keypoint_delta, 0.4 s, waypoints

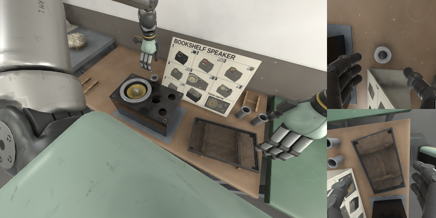R 325 344 126, 1 100 0, -51 1 -86, 111, tips 0 -65 145, 23 64 147, 0 64 147, -23 63 147. L -69 447 583, -1 100 0, 48 0 88, 77, tips 0 50 145, 23 -44 147, 0 -45 146, -23 -44 147. Base. Camera 587, 0 85 52, 100 0 0

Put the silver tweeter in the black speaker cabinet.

R500500500498500496502500504t500500500i500500500m500500500r500501500 L505531502497500495504501506t500496500i500499500m500501500r500499500 B500500500
